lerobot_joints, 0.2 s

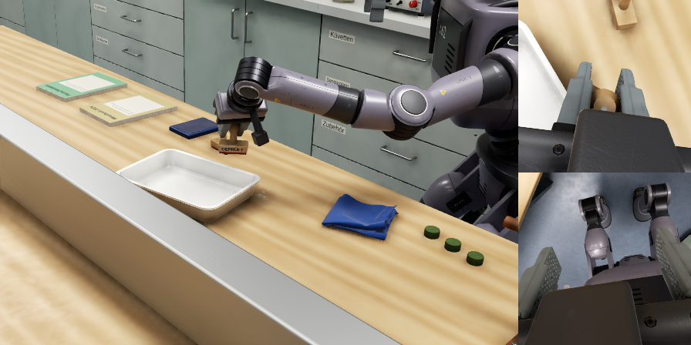R joints 135 -4 -93 71 -45 98 -103, 335 66 322, 0 0 -100, 0 -100 0, 94. L joints 72 30 -38 43 87 -88 -66, 634 266 106, 22 -64 -73, -95 -32 0, 26. Torso joints 270. Camera 561 1562 610, 1 -91 -42, -100 -3 4
{"right_j1.pos": 135.0, "right_j2.pos": -4.5, "right_j3.pos": -93.5, "right_j4.pos": 71.2, "right_j5.pos": -45.2, "right_j6.pos": 97.8, "right_j7.pos": -102.5, "right_grip.pos": 100, "left_j1.pos": 71.7, "left_j2.pos": 29.7, "left_j3.pos": -38.4, "left_j4.pos": 43.3, "left_j5.pos": 87.1, "left_j6.pos": -87.9, "left_j7.pos": -66.4, "left_grip.pos": 27, "t1.pos": 270.1}

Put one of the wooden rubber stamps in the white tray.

{"right_j1.pos": 135.0, "right_j2.pos": -4.4, "right_j3.pos": -93.4, "right_j4.pos": 71.2, "right_j5.pos": -45.2, "right_j6.pos": 97.8, "right_j7.pos": -102.5, "right_grip.pos": 100, "left_j1.pos": 70.2, "left_j2.pos": 30.8, "left_j3.pos": -38.0, "left_j4.pos": 46.6, "left_j5.pos": 83.6, "left_j6.pos": -80.9, "left_j7.pos": -56.0, "left_grip.pos": 0, "t1.pos": 270.1}
